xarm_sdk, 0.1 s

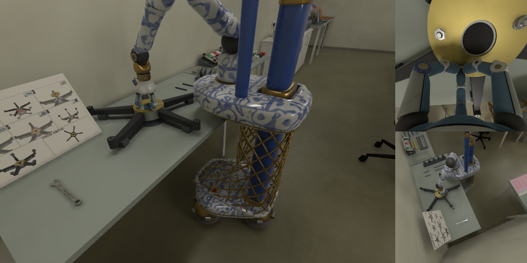R 346 291 855, 0 1 -100, -60 -80 -1, 8, tips 0 -12 131, 10 6 131, -11 6 132. Base. Camera -352 842 1296, 50 -66 -56, -81 -58 -3
arm.set_servo_cartesian([346.2, 291.4, 855.2, -179.6, 0.0, -37.2])
arm.set_gripper_position(47)
arm.move_thumb(0.0, -12.0, 131.3)
arm.move_index(9.9, 5.8, 131.3)
arm.move_middle(-10.8, 5.8, 132.0)
base.move(0.0, 0.0, 0.0)

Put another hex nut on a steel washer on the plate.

arm.set_servo_cartesian([347.3, 291.5, 855.0, -179.7, 0.0, -64.2])
arm.set_gripper_position(0)
arm.move_thumb(0.0, -6.7, 128.3)
arm.move_index(2.7, 1.2, 126.0)
arm.move_middle(-1.4, 1.0, 125.3)
base.move(0.1, -0.1, 0.0)
